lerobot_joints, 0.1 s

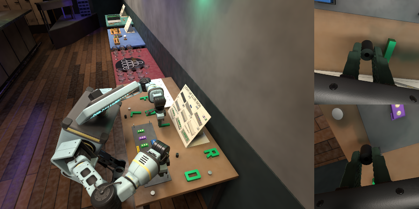R joints 140 46 -100 104 103 -91 43, 507 -230 125, 1 0 -100, -24 97 0, 18. L joints 127 41 -84 111 98 -98 85, 470 174 110, -1 0 -100, -25 97 0, 18. Torso joints 359. Base. Camera 544 -743 1018, -8 78 -62, 100 8 -2
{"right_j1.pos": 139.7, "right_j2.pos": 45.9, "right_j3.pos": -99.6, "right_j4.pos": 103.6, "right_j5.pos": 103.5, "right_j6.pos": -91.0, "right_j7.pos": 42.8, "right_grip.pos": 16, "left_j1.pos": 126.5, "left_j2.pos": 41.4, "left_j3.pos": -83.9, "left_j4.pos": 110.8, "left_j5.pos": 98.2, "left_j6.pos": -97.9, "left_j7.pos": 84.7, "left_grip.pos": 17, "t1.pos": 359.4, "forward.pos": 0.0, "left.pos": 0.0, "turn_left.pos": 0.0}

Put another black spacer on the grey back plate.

{"right_j1.pos": 140.9, "right_j2.pos": 50.0, "right_j3.pos": -98.4, "right_j4.pos": 111.7, "right_j5.pos": 104.6, "right_j6.pos": -92.2, "right_j7.pos": 44.0, "right_grip.pos": 1, "left_j1.pos": 127.2, "left_j2.pos": 49.4, "left_j3.pos": -82.1, "left_j4.pos": 119.1, "left_j5.pos": 101.0, "left_j6.pos": -99.2, "left_j7.pos": 88.0, "left_grip.pos": 1, "t1.pos": 359.7, "forward.pos": 0.0, "left.pos": 0.0, "turn_left.pos": 0.0}
